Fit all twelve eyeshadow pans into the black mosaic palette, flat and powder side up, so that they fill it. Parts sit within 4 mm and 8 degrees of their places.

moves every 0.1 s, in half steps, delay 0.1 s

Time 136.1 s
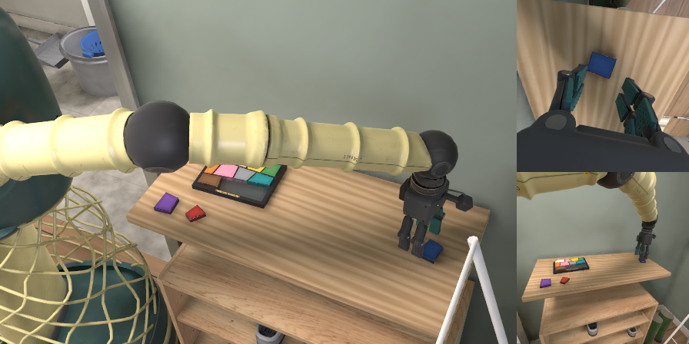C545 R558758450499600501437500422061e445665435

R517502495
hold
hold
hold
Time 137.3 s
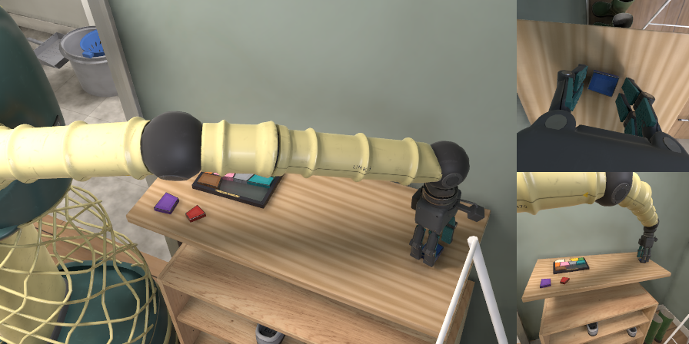C545 R563764449500600500435500424061e447673439

hold
R501498501500500500490
hold
hold
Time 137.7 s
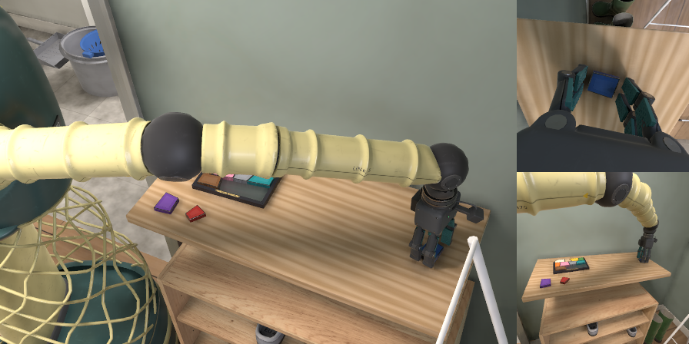C545 R563764449500600500435501424056e447673439

hold
R499498501500500500492
hold
hold
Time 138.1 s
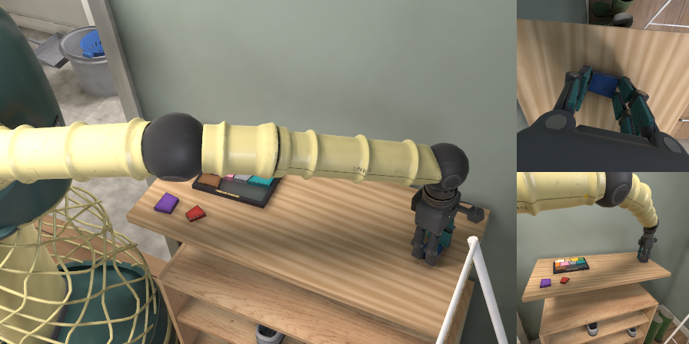C545 R563764450500600500435500424047e447674439

hold
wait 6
R494482503500496500500
R488466505500488500500
R478460512500478500500
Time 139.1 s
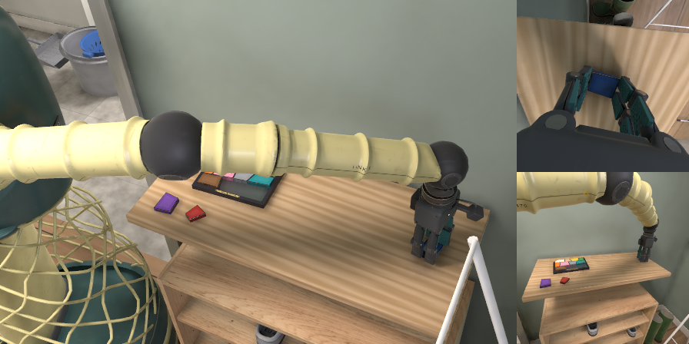C545 R562762450501600500437501423046e447672438

R468468516499468501500e483456472
R465474516499462501500
R465478516501462501500
R465482518501462501500
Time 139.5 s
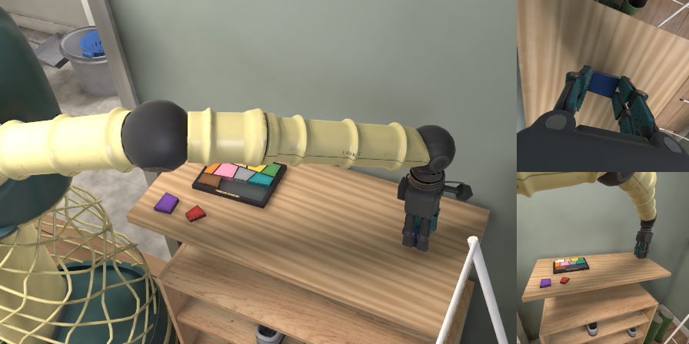C545 R556756453500600500458500409046e443662433

R467484520500462500500
R467486520500462500500
R465488518501464501500
R465490518501464501500
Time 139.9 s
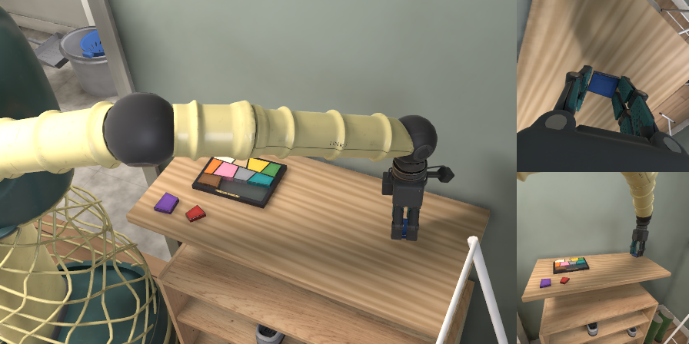C545 R548753457501600500485500401046e439654428

R465492518500462500500e484482477
R465490518500462500500
R465490518499462501500
R464492520500462503500
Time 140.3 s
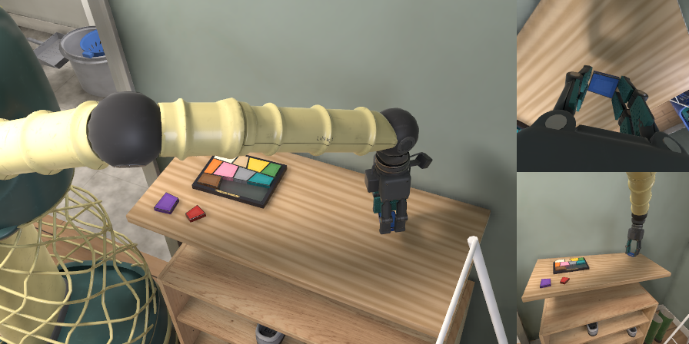C545 R541751461501600500514500401046e435649424

R464494520501464501500
R465494518500464500500e485490475
R465496518500462500500
R467496517501462501500
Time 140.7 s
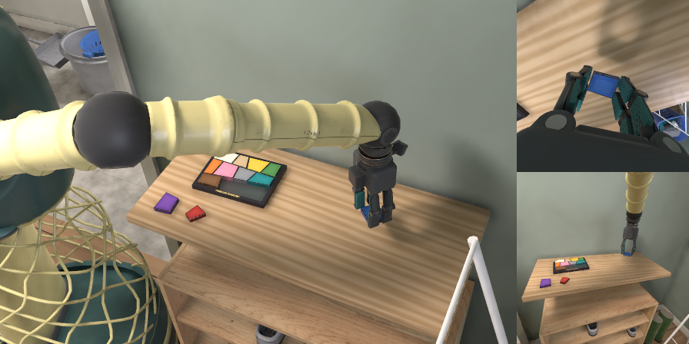C545 R533750465500600500541500409046e432646420

R467496517501462501500
R465496518500462500500
R464496520500462500500
R465496518500464500500
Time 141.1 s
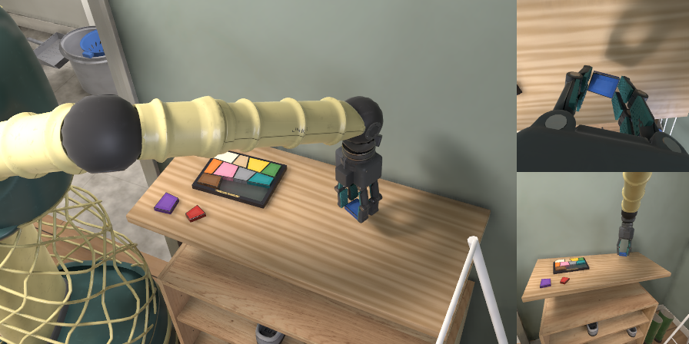C545 R526749469501600500565500424046e429644416

R467498520500464500500e491498481
R467500520499462501500
R467500517500464503500
R480498510501478501500
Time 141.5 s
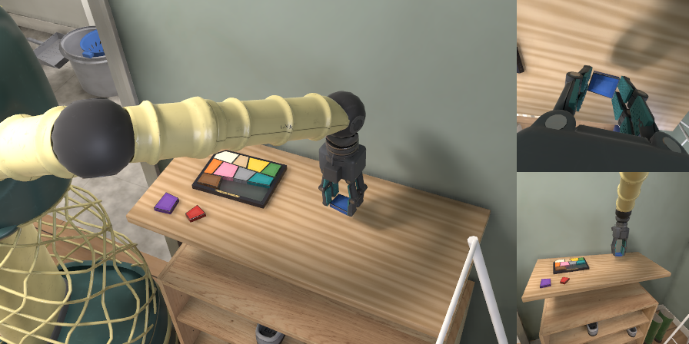C545 R518749473500600500584500446046e427642412

hold
hold
hold
R484500509500484500500
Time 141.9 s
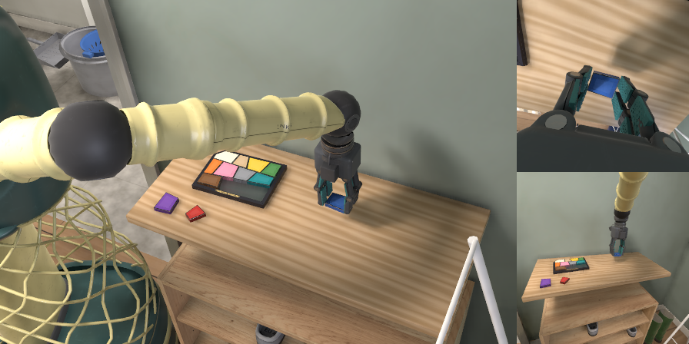C545 R517749474500600500587500451046e426642411

R470500517499468499500
R465500518499462499500e491500484
R465500518500462500500
R465502518501464501500
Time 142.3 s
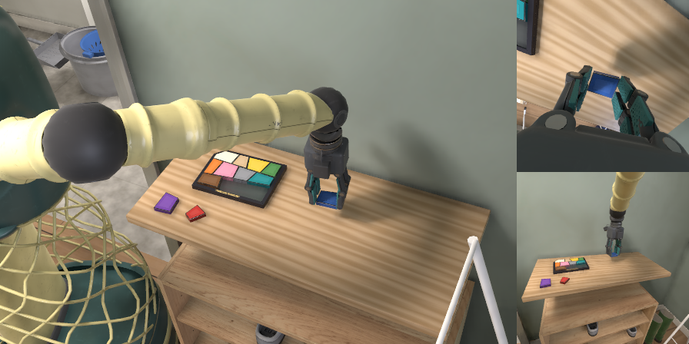C545 R511749477501600500596499472046e425642409

R465502518501464501500
R465502518500462500500
R465502518500462500500e493504487
R465502518500462500500
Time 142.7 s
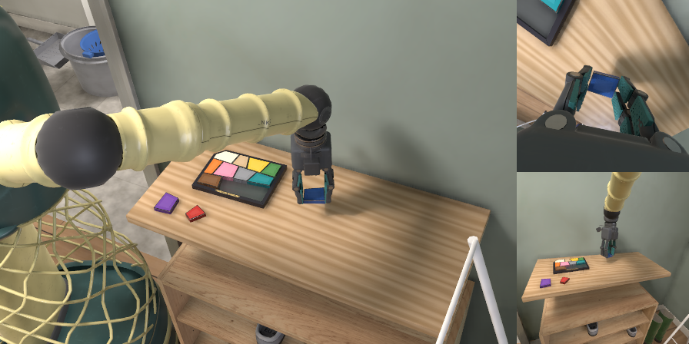C545 R503749481501600500600499500046e423641406

R462504518499462501500
R464502520499462501500e496506490
R464502520501464501500
R465504518501462501500
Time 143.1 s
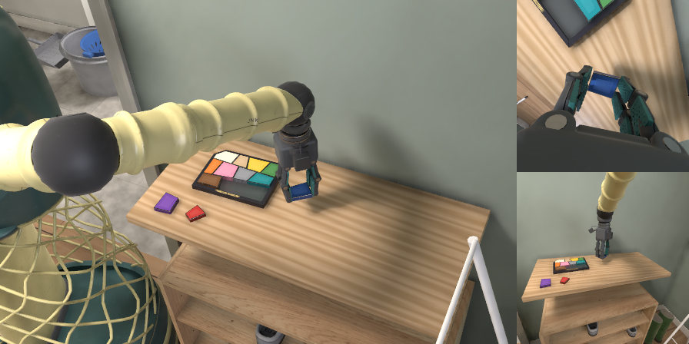C545 R496750485500600500596500528046e422642404

R467506517500462500500
R465506518500464500500
R464506520500462500500
R465506518500462500500e500510492
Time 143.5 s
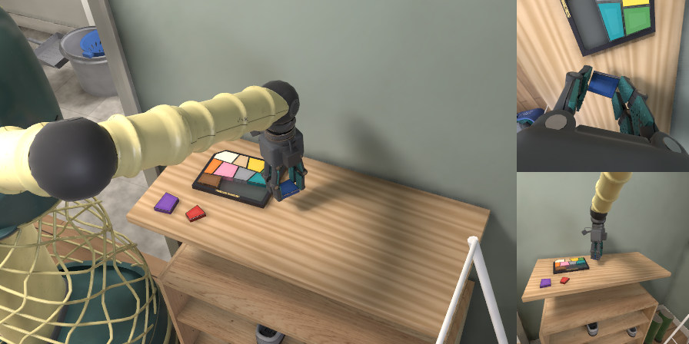C545 R488751489500600500584500554046e421643403

R467508517501462501500
R467510517501462501500
R468508518500464500500
R464510520500464500500
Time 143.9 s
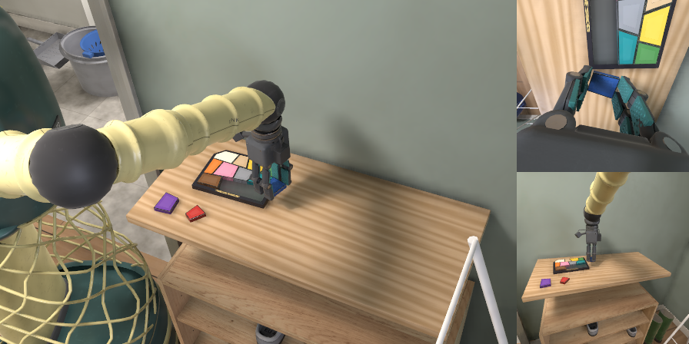C545 R481753492500600500565500576046e421644401

R465512518500464500500e504512496
R471512516500466500500
R475512512500470500500
R480512510500478500500
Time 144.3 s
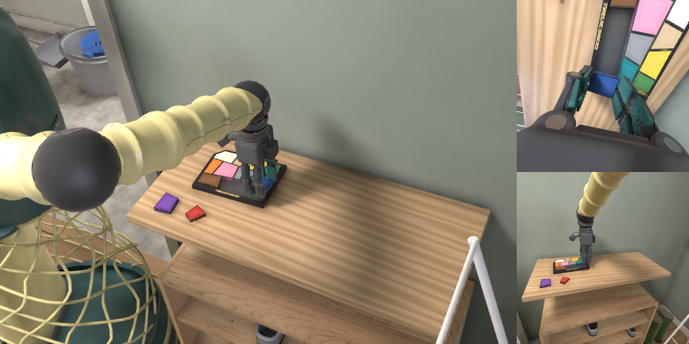C545 R474756496500600500543500590046e422646401

R486512508500486500500
R493508504
R499504501500498500500
hold
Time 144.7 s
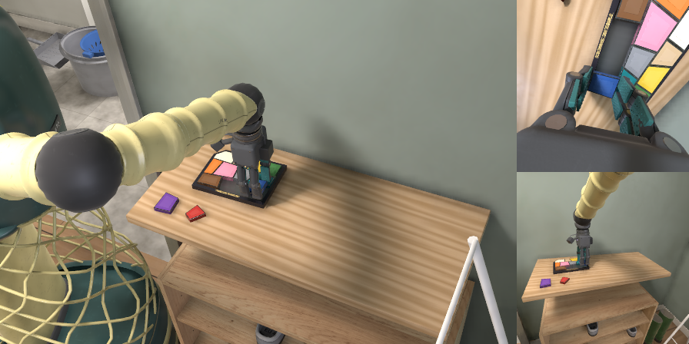C545 R472758497500600500535500594046e423647401

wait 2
R500500500
R499504501
R500506503
R500506503
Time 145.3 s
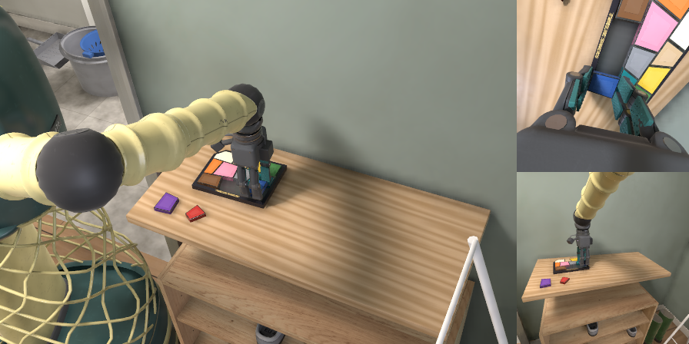C545 R471759497500600500535500594046e423647401

hold
R499502501
R499502501
R500504500
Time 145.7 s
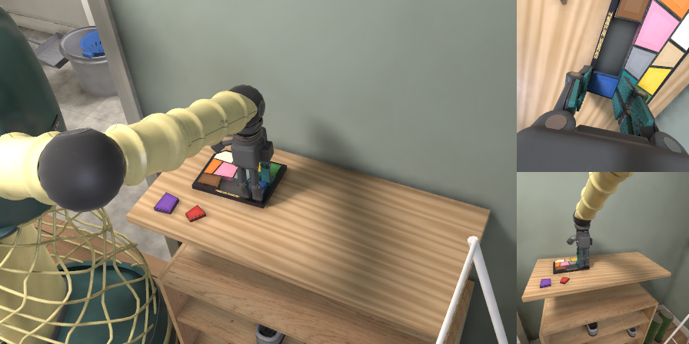C545 R471760498500600500535500594046e423647402

hold
hold
R499502501
hold
hold
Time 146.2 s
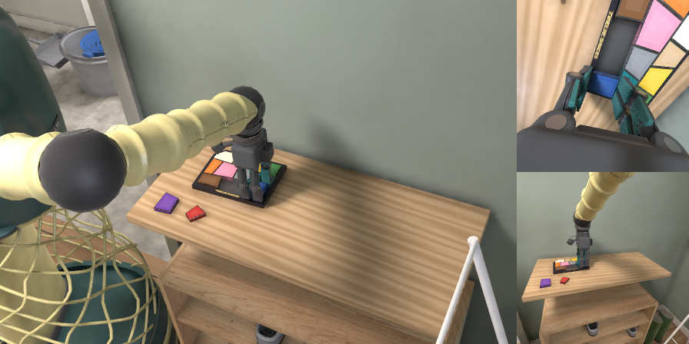C545 R472760498501600500535500594046e424647402

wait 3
R501500501
R503500503
hold
R501502501
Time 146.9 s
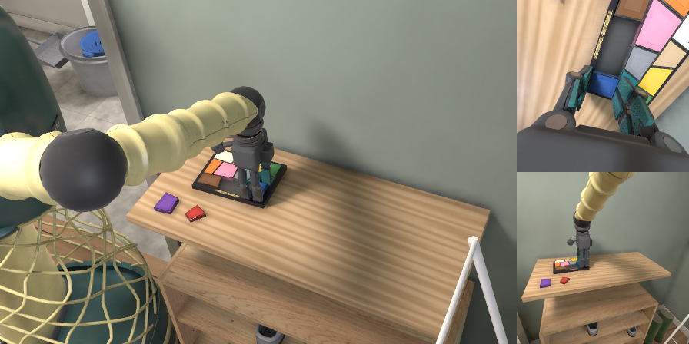C545 R472760498500600500535500594046e424647402

R501502501e501508499
R501502501
R500502500
R500502500
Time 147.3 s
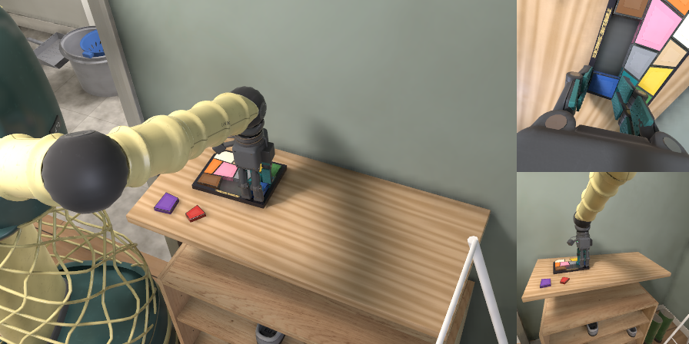C545 R472761498500600500535500594046e424649402

R500502500
hold
R501500499
hold
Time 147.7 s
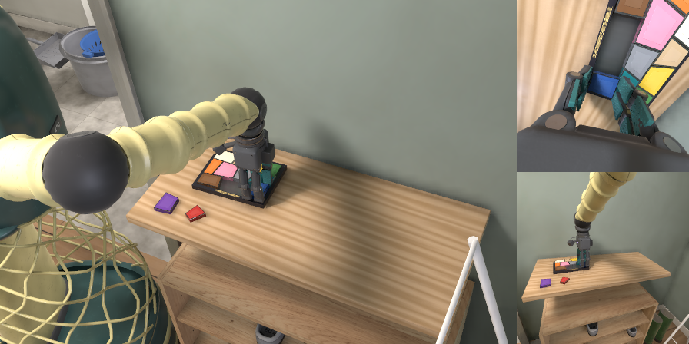C545 R472761498500600500535500594046e424649402

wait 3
R501500501
R503500500
hold
R501498499500500500514
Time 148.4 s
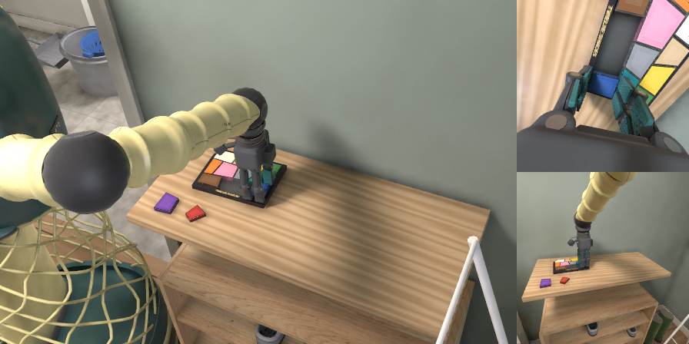C545 R473761498500600500535500594046e424649402

hold
R500500500500500500508
hold
hold
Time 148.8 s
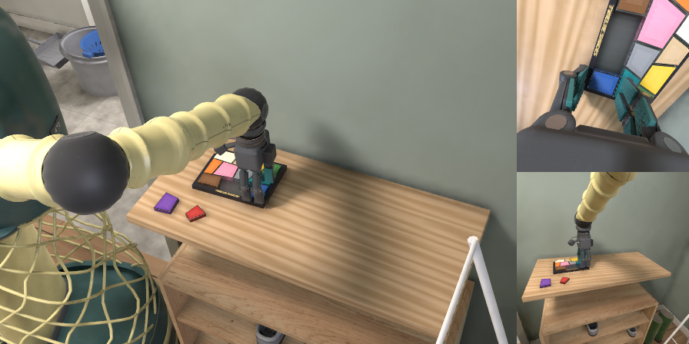C545 R473761497500600500535500594056e424649402

hold
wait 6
R494482500500504500500
R483464496500510500500
R457456488500520500500e470470476
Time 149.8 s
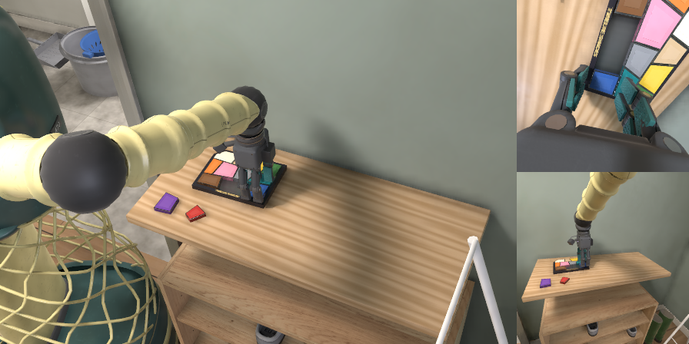C545 R472759497500600500537500593057e424648402

R430462480500530500496
R416474474500534500500e455468463
R415486472499534501500
R418502475499536501500
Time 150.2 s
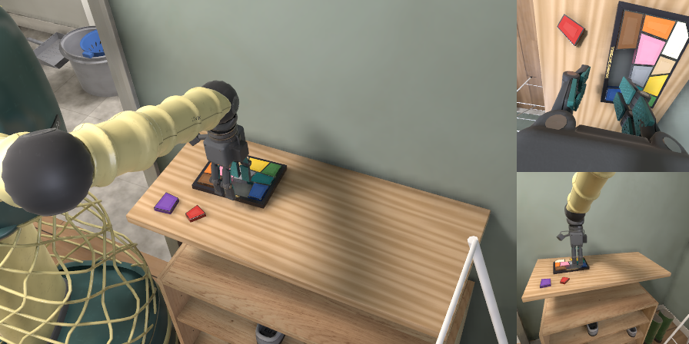C545 R457752493501600500556499583053e415641395

R422516477499536501500e470490473
R429526479500532503500
R440530482501526501500
R455528490500520500500
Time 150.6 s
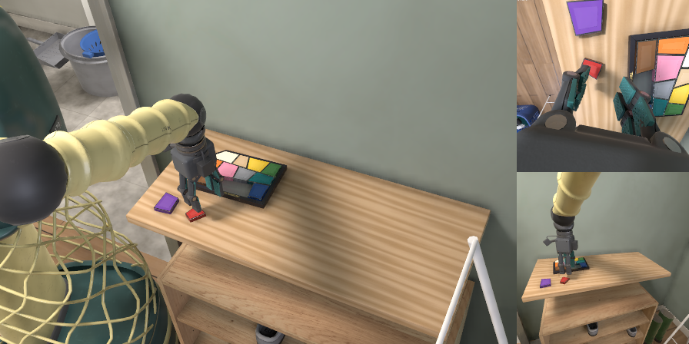C545 R441756488500600500575500566053e408638389

R469522493499514501500
R483510496
hold
R500500500
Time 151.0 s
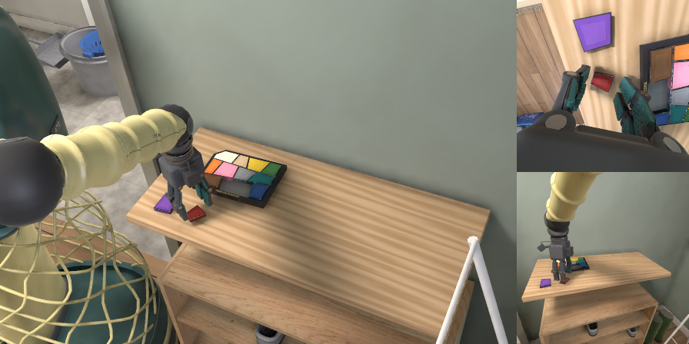C545 R435760486500600500580500560053e407638388

hold
hold
hold
R500510497e503512494
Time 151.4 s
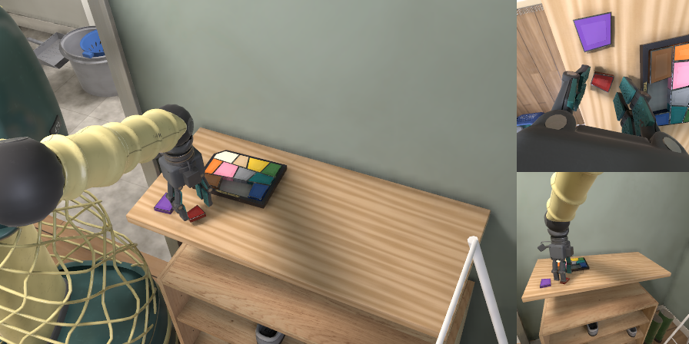C545 R435760486500600500580500560053e407638389

R502520496
R501524499
R500522500
R499512501
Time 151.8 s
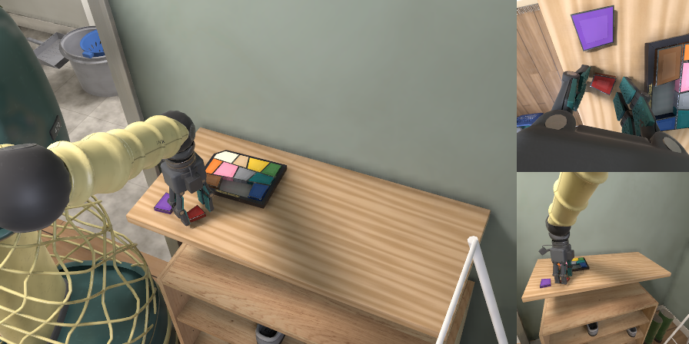C545 R435764486500600500580500560053e409640388

hold
R500500500
R500500500500500500490
hold
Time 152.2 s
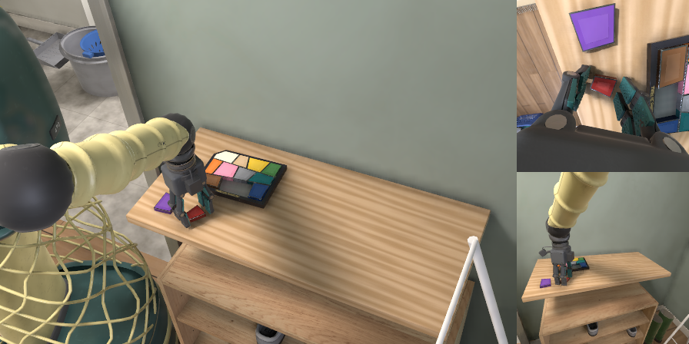C545 R435765486500600500580500560052e410641389

hold
hold
R500500503500500500492
hold
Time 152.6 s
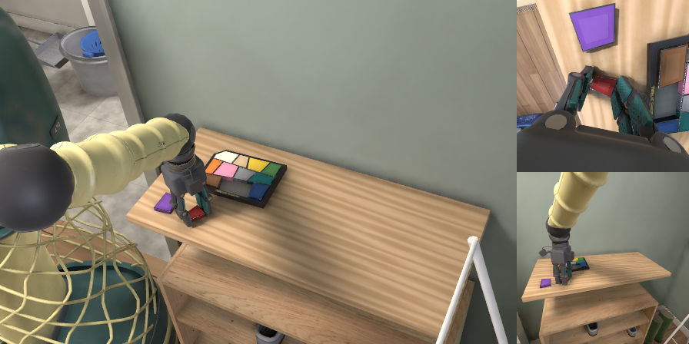C545 R435765486500600500580500560039e410641389

hold
R500500500
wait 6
R503480503500498500500
R508460509500492500500
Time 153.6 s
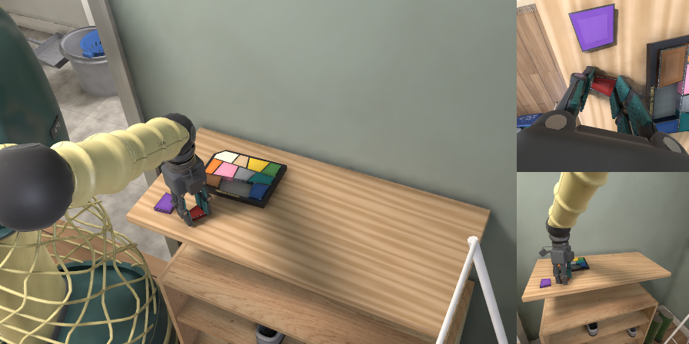C545 R435765486500600500580500560038e410641389

R520448522500480500500e495484507
R532450535500470500500
R539464543500466500500
R541478544500464500500
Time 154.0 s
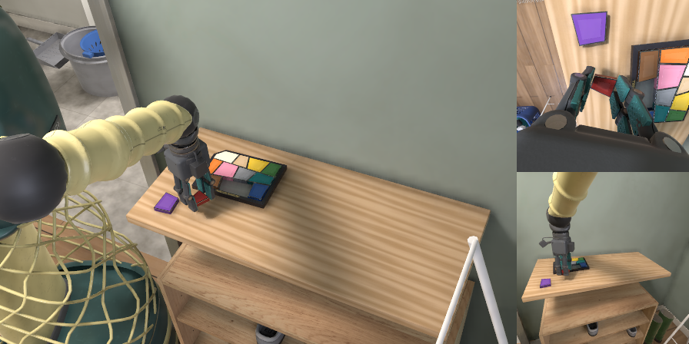C545 R440755490500600500571500570038e409637391

R539494546500464500500e535512535
R539508546501464499500
R537520537501468499500
R533522533500472500500
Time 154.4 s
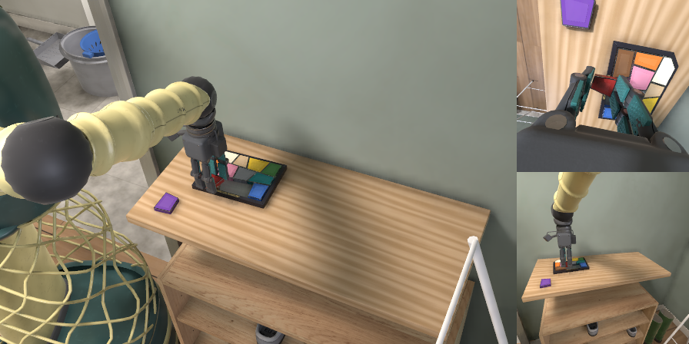C545 R448753500500600500550500587038e416639399

R522522524500480500500
R514520515501486499500
R505514506
hold
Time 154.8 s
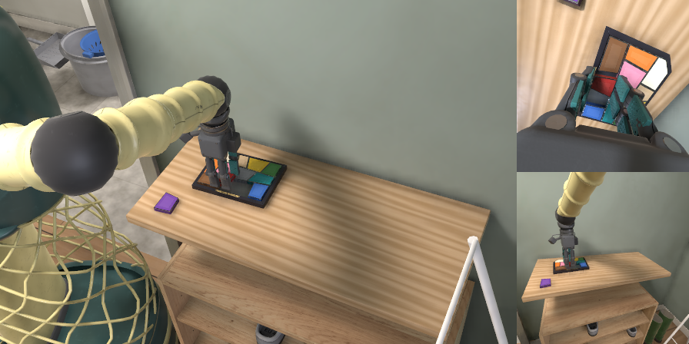C545 R454758505500600500535500594038e422642404

hold
hold
hold
R500502500500498500500
R500504503
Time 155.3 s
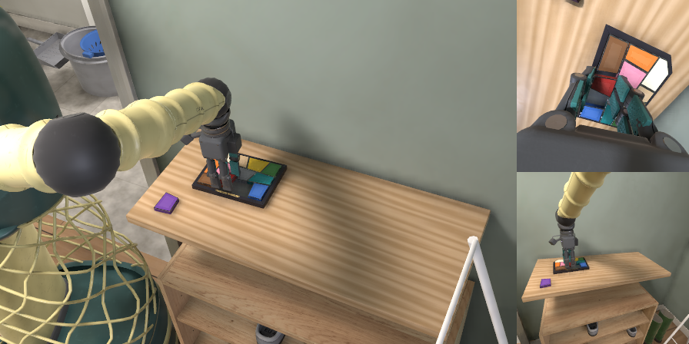C545 R454759505500600500534500594038e423642405

R500506503
R500506500
Re503506497
R500502500
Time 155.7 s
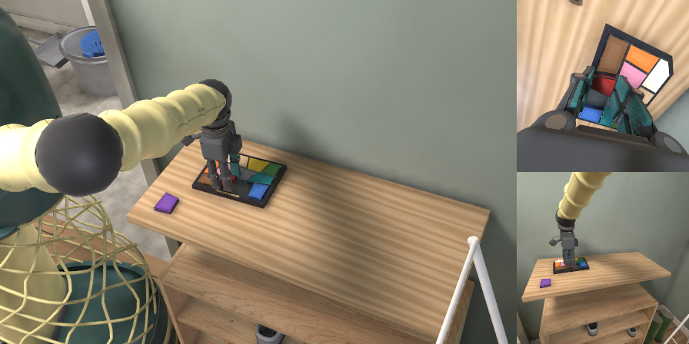C545 R454760505500600500534500594038e423643405

hold
R499504501
hold
R499502501
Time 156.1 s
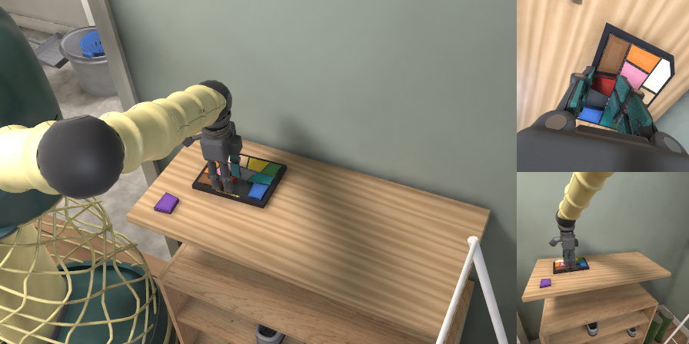C545 R454760505500600500534500594038e423644405

hold
hold
R500500500
hold
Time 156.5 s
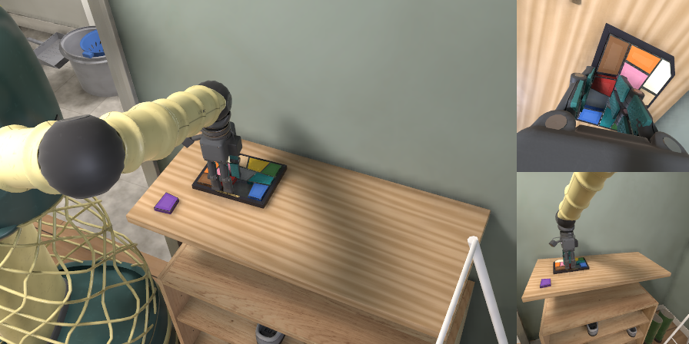C545 R454761505500600500534500594038e424644405

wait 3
R499500501
R499502501
R499502501
R499502501
R497500503
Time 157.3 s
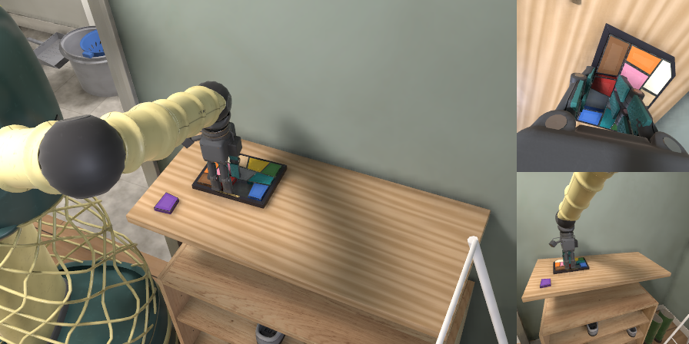C545 R454761505500600500534500594038e424644405

hold
hold
R497500500
R496500501
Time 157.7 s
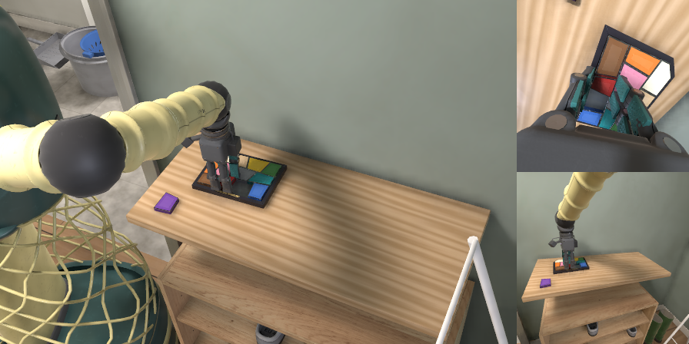C545 R453761506500600500534500594038e424644405

hold
hold
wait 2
R499500501500502500500
hold
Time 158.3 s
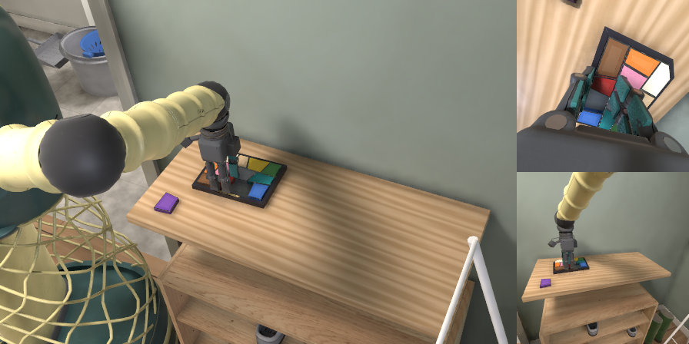C545 R453761506500600500534500594038e424644405

hold
R499500501500500500514
R499500501500500500503
R500500500500500500505
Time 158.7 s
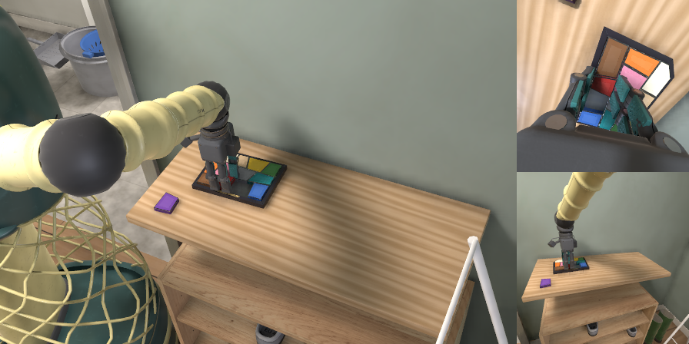C545 R453761506500600500535500594043e424644406

hold
hold
hold
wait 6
R497484500500506500500
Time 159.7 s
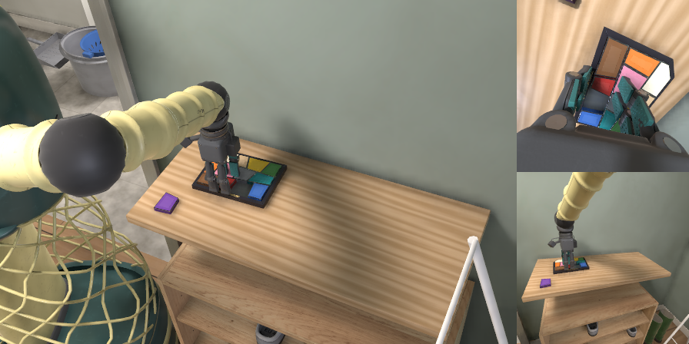C545 R453761506500600500535500594048e424644405

R493470498500514500500e486484494
R486468497500524500500
R479476495500532500500
R476482495499534501500e485480495
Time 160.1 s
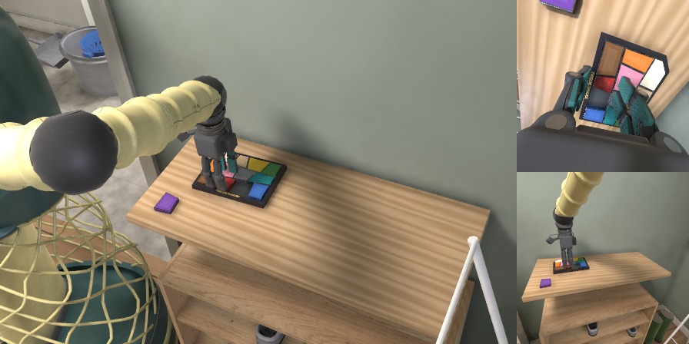C545 R451757505500600500544499590048e421641404

R475484493499536501505
R473488492500536500500
R473490492500536500500
R473492492500536500500e486484494
